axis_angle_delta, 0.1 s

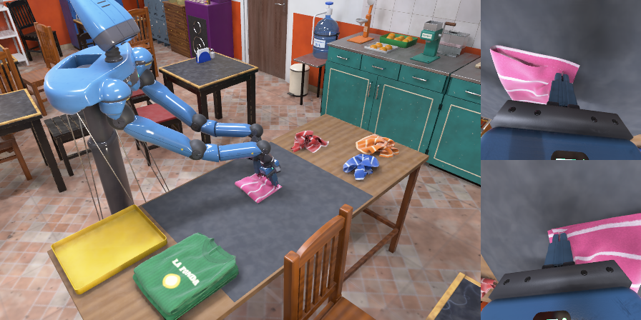R 750 -110 840, 27 2 -96, -74 -64 -22, 2. L 666 0 838, 2 -26 -97, 75 64 -16, 2. Base. Camera 617 -1591 1981, -2 83 -56, 100 0 -3

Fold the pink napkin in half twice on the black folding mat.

right position: 0.4 0.4 -1.0; rotation: 0.88 0.48 0.00 1.1; gripper: 0.0
left position: 0.5 0.4 -0.9; rotation: 0.30 0.95 0.00 1.6; gripper: 0.0
base: 0.0 0.0 0.0
